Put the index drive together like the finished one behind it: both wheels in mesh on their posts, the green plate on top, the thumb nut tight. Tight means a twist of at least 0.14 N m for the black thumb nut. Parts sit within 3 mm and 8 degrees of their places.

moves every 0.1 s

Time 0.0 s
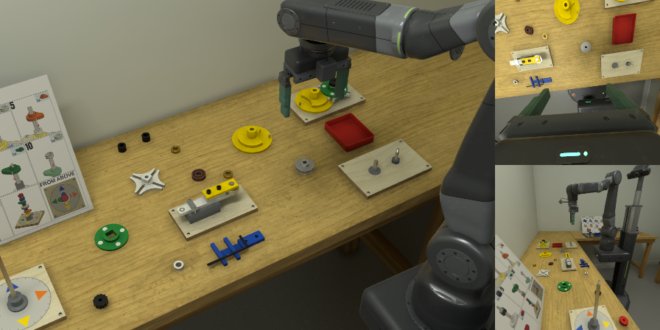C544 R530703501500600500590500544110e588615435

R500500500500500500460
R496505506500495500460
R490514517500488500460
R483524529500481500460
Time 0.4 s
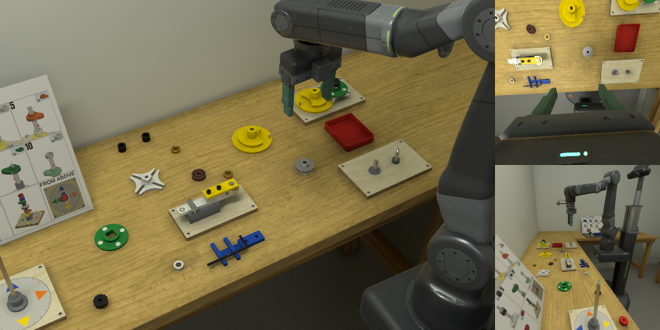C544 R527707506500600500584500555070e584616438

R476531538500475500466
R473535542500471500500
R473536543500470500500
R473536543501470501500
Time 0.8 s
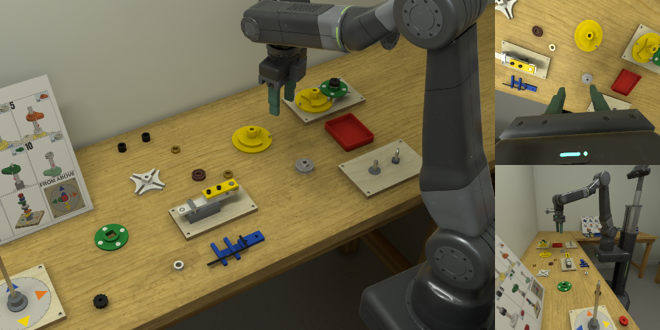C544 R515723525501600499552500585046e566622456

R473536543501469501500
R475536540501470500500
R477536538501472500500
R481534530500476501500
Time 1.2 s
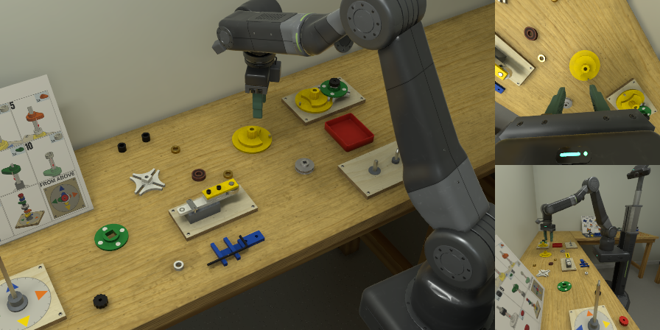C544 R504739542501600499511501599046e550634473

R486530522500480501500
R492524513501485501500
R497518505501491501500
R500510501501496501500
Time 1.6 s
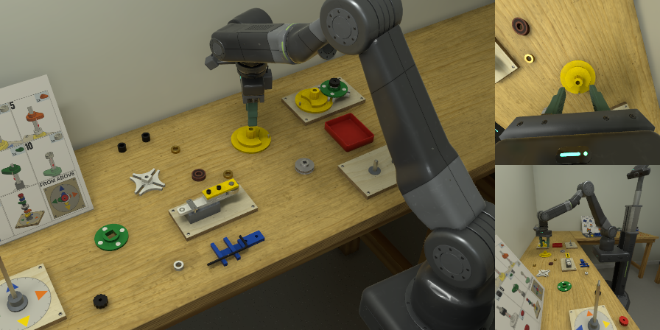C544 R501749547500600500492500600046e544641481

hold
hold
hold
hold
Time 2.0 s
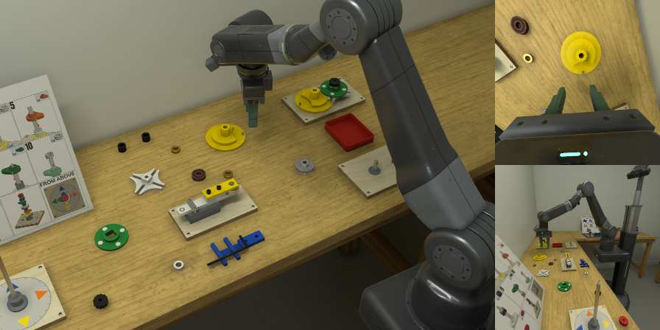C544 R501749547500600500492500600046e544642481

hold
R501499499
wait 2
R485502501
R468505503
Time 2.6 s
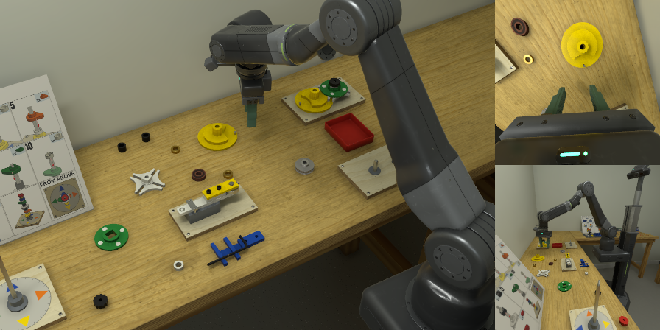C544 R499750547500600500492500600046e543643481

R461507504
R463506504
R472506503500500500500
R482506502
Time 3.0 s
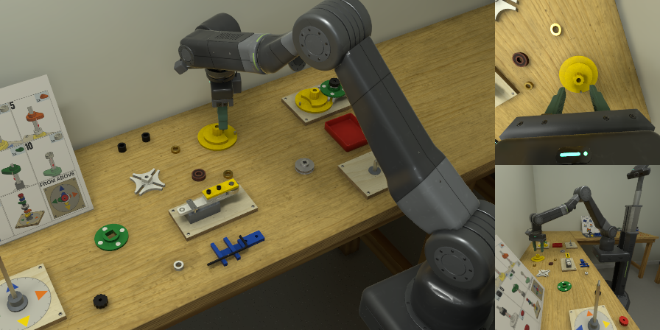C544 R483753549500600500492500600046e533651484

R492503501
hold
hold
hold
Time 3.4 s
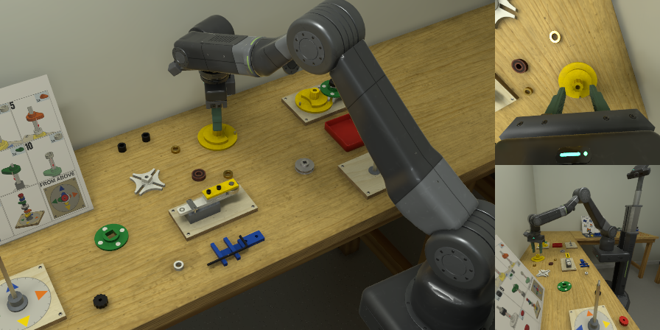C544 R481754550500600500492500600046e531653484

R502507500
R502515500
R501518500
R501516499
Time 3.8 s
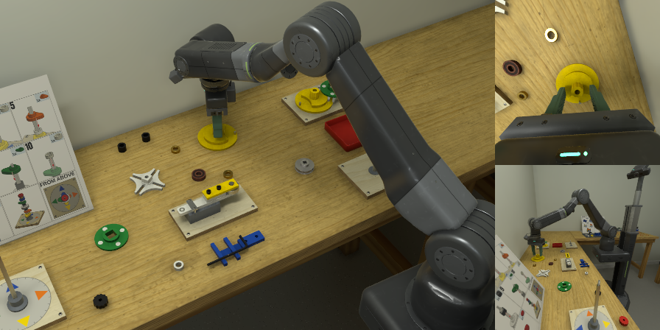C544 R481760550500600500492500600046e530655486

R501509499
hold
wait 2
R501499499500500500460
R501499499500500500460
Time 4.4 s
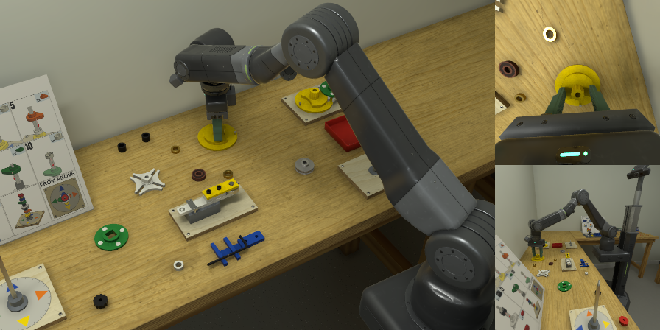C544 R481762550500600500492500600043e529656486

R501499500500500500460
R501499500500500500468
hold
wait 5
R502484499
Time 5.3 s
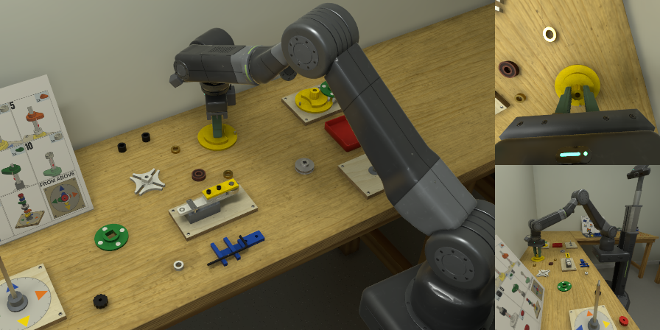C544 R481762550500600500492500600022e529656486

R503466499500503500500
R512451496500519500500
R523448492500537500500
R539458486500545500500
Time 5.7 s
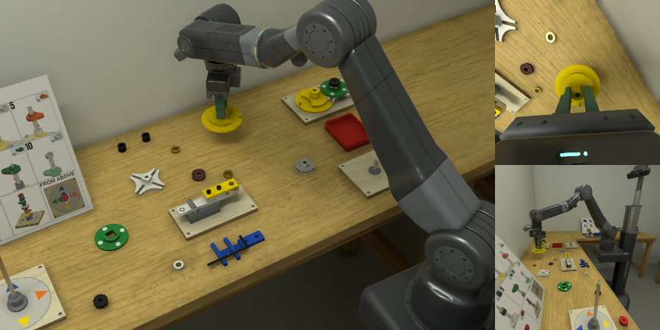C544 R485744548500600500521500598022e537646481

R552474482500547500500
R559488480500548500500
R561496478500547500500
R561499478499547500500
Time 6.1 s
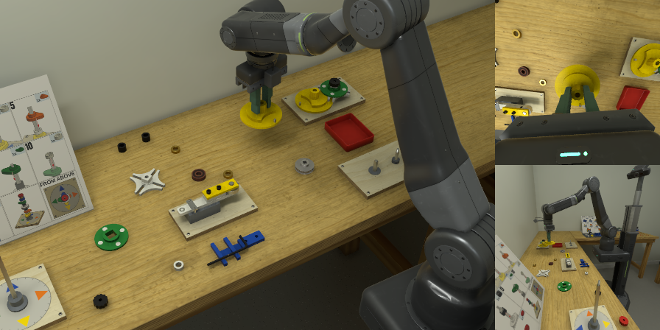C544 R510737539500600501580500560022e553632472

R561499478499547500500
R561499478500547499500
R561499478500548499500
R561499478500548500500
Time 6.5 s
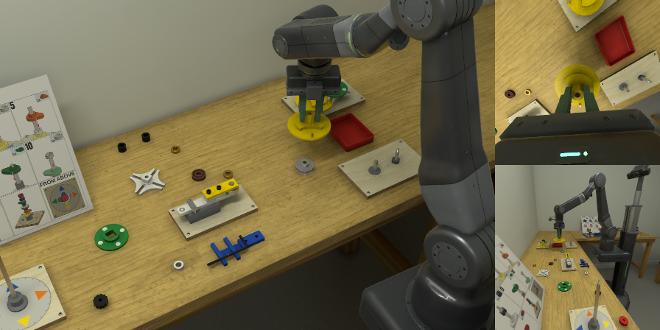C544 R536737530500600500600500492022e569623462

R561500478500547500500
R558502478500545499500
R554506480499543499500
R543513485500537500500
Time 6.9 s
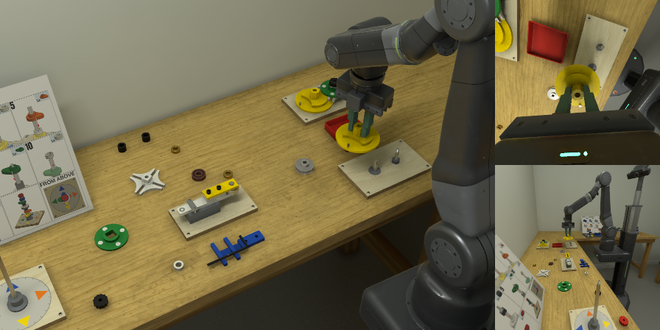C544 R562738520500600500571500430022e581618454

R531518489500529500500
R517519494500519499500
R506515498500511499500
R501508499500505500500
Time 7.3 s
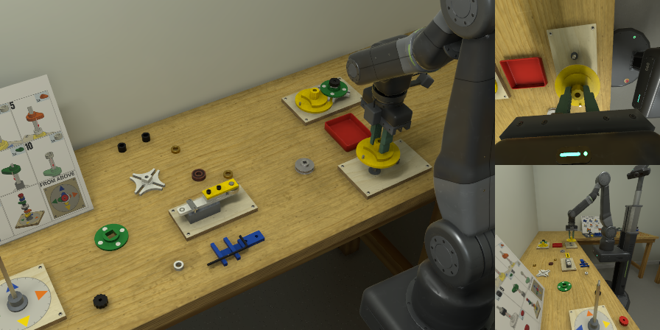C544 R570746517500600500545500411022e582619456

R500502500
R500500500500500500500
hold
R500500499
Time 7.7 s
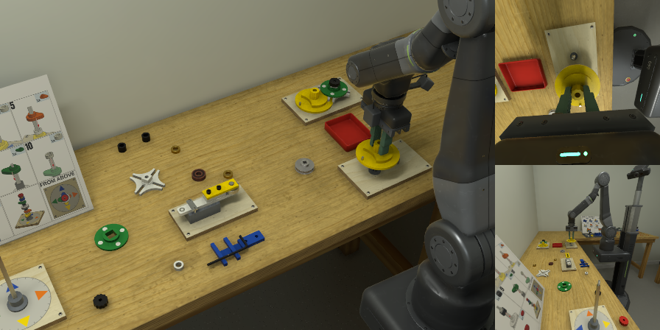C544 R570747517500600500544500410022e581619457

R500503499
R501507500500501500500
R501509500
R500508500
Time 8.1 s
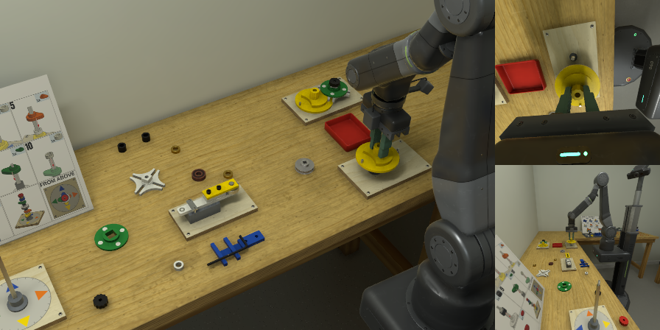C544 R571750517500600500543500410022e580620459

R500506499
R500506499
R500507499
R501509499
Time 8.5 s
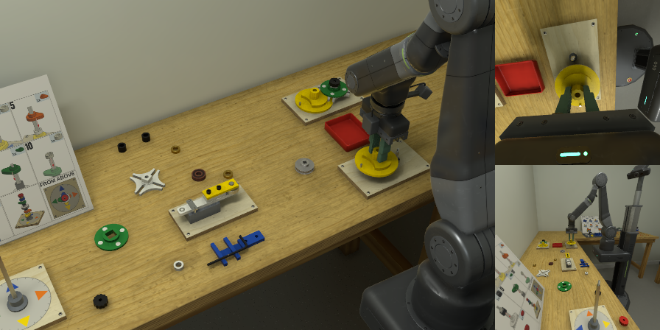C544 R570753517500600500543500410022e579621461

R501510500
R501510500
R500509499
R500506499
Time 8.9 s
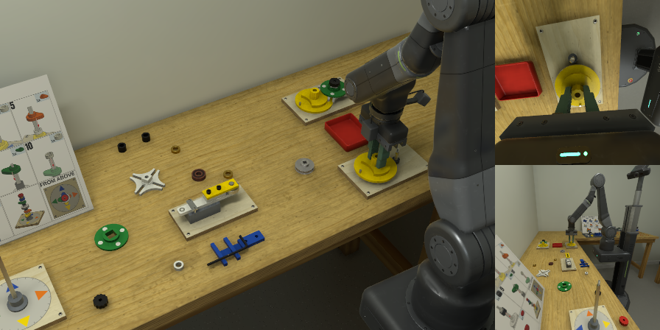C544 R570757517500600500543500410022e577622465

R501504499
hold
R500501500
hold
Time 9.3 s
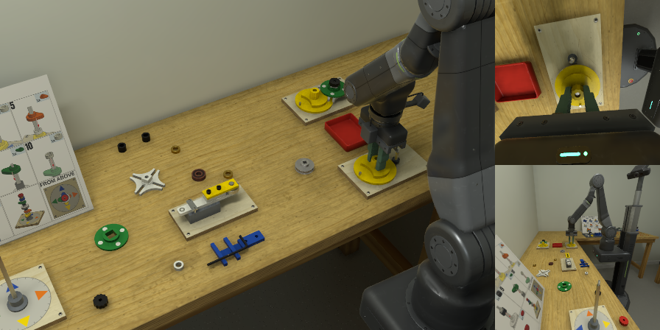C544 R570759517500600500543500410022e577623466

hold
R501500499500500500520
hold
hold
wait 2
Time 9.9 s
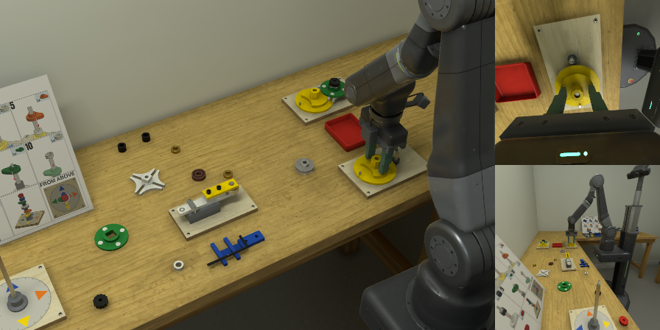C544 R571759517500600500543500410042e577623467

hold
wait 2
R500483500
R496467499
R479462498501496500500
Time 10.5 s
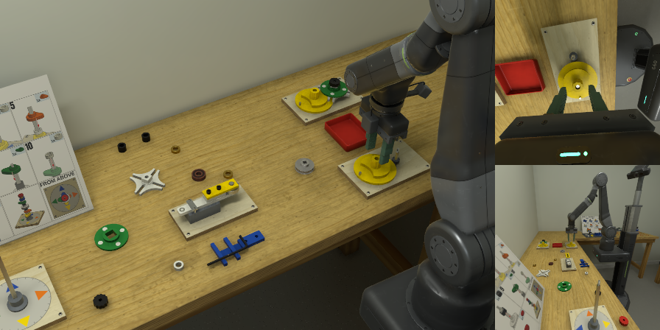C544 R569749517500600500544500410042e579620460

R459466497500493500500
R445478497500491500500
R438491497500491500500
R435498497499491500500
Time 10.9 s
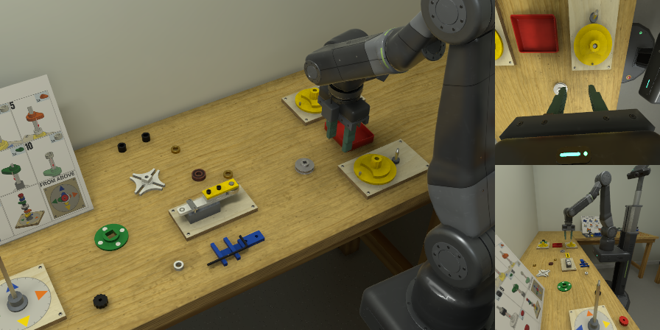C544 R544741516501600500555500417042e575619454

R434500496499490500500
R434500496500490501500
R435501496500491501500
R435501496500491501500
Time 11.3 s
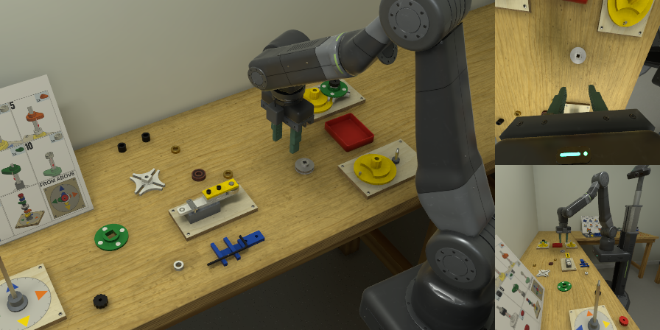C544 R515741515501600500567500426042e561624458

R435501496500491501500
R435500497500491501500
R435500497500490501500
R435501496500490501500
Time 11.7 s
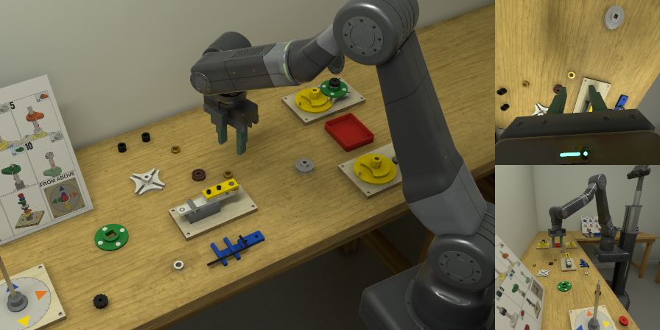C544 R487741513501600500577500436042e546631460

R435501496500491501500
R436500497500491501500
R437501497500491501500
R440507497500491501500
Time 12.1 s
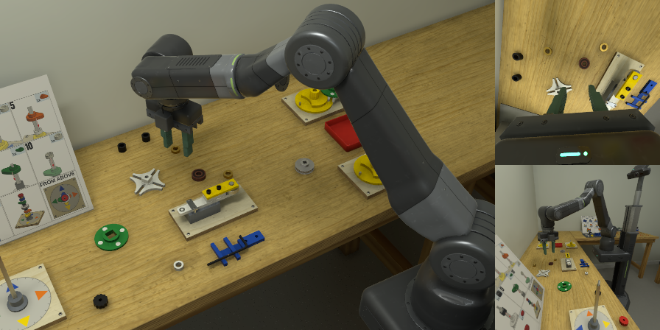C544 R458742512500600500585500447042e528643462

R446514496500491500500
R461522497500493501500
R476527499500494501500
R490523500500496501500
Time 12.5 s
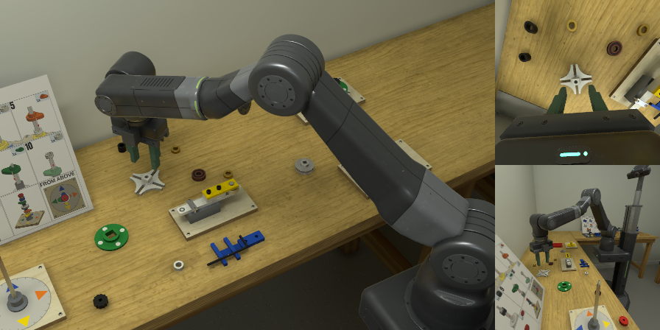C544 R442752511501600500590499456042e515657464

R497517500500498501500
R501508499
hold
hold
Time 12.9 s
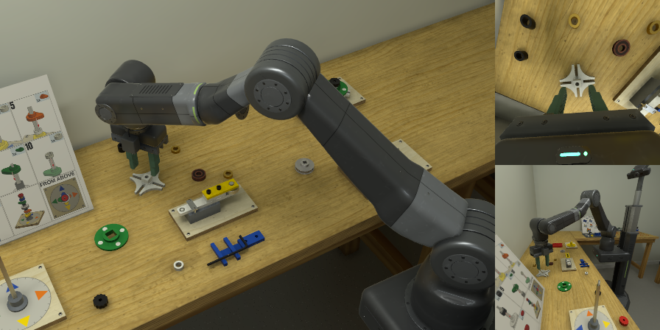C544 R442756511500600500590500457042e513660464

hold
R501504501
R502509501
R502512501
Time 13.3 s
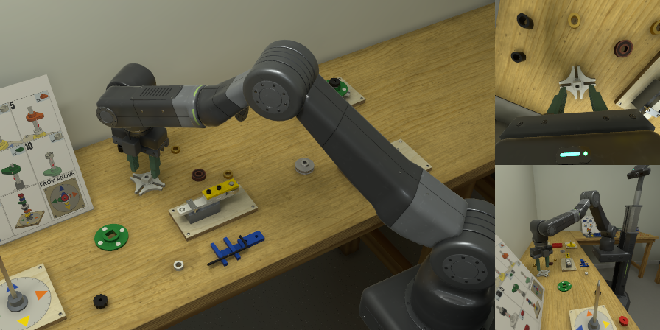C544 R442759512500600500590500457042e512661465

R501513501
R501513500
R501510500
R501505500
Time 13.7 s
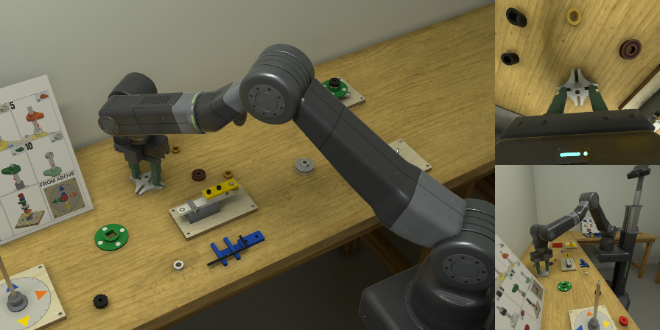C544 R442764512500600500590500457042e511663465

hold
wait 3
R501498499500500500460
R501498499500500500460
R501499499500500500460
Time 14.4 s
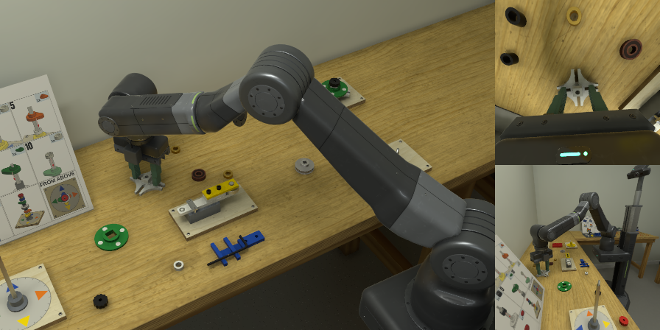C544 R442764512500600500590500457042e511663465

hold
R501499500
R501499500500500500477
hold
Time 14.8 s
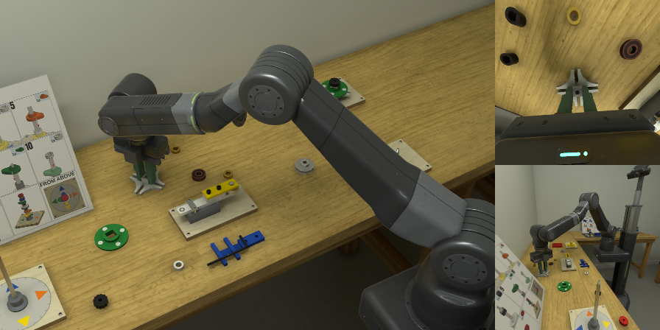C544 R442764512500600500590500457017e511664465

hold
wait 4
R502482500
R504464500
R513451500500499500500
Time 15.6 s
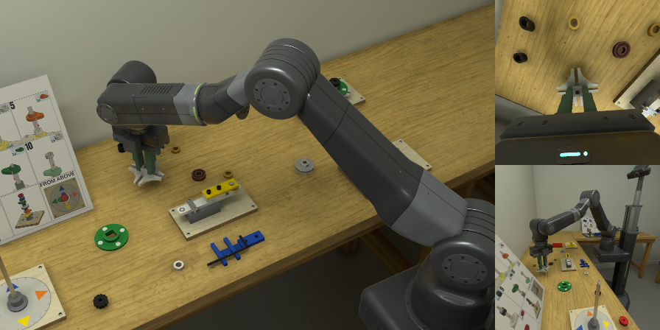C544 R443754512500600500590500457017e513660465

R526449502500498500500
R543459504500498500500
R557475505500498500500
R564489506500498500500
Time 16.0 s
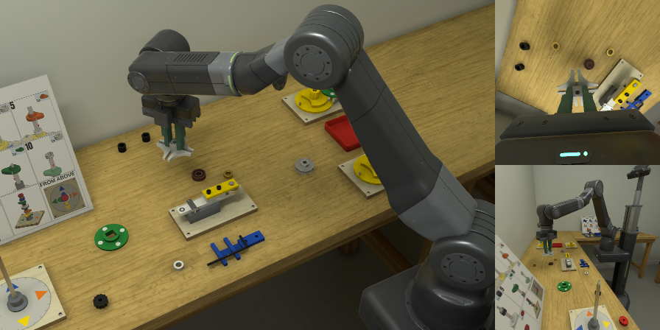C544 R463739514499600500592501460017e528644462

R567496506500498499500
R567499506500498499500
R566499506500498499500
R566499506500498500500
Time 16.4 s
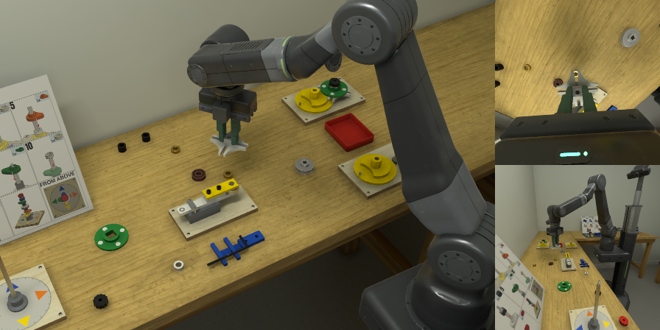C544 R492739516500600500593500463017e545632461

R566500506500498500500
R567499505500498499500
R567499505500498499500
R566499506500498499500
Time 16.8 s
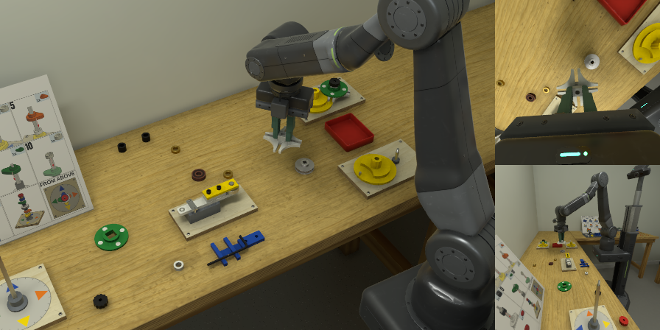C544 R521739519499600500594501466017e561624459

R566499507500498499500
R566499506500498499500
R566500506500498500500
R566500506500498500500
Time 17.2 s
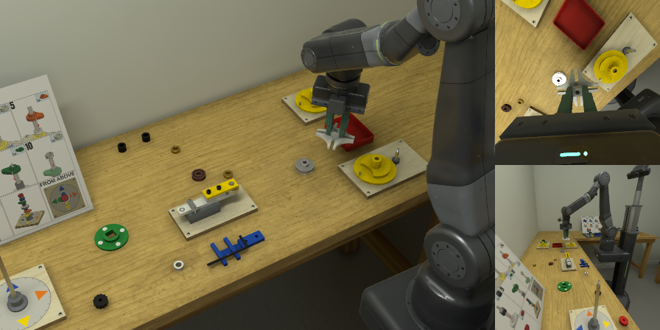C544 R550739521499600500595501469017e575620457

R566500507500498499500
R563502507
R559506506501498499500
R547512504
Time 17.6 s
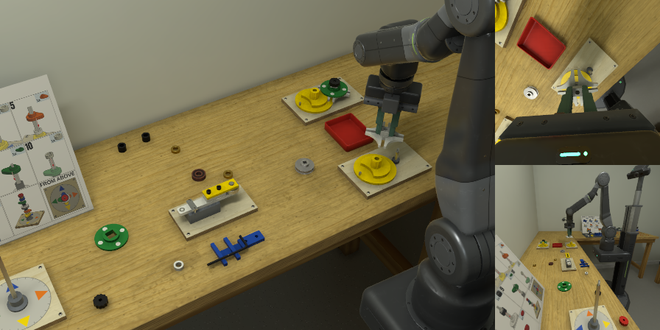C544 R577741524499600500596501472017e584619456

R534518504500499499500
R518519503500499499500
R507515501
R501508500
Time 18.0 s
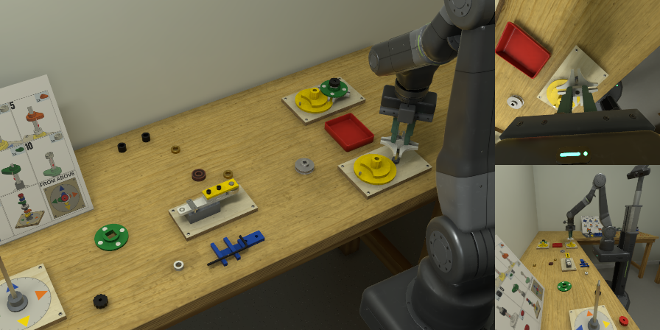C544 R583749524500600500596500473017e585620463

R500503500
hold
hold
R500502499
R500504499
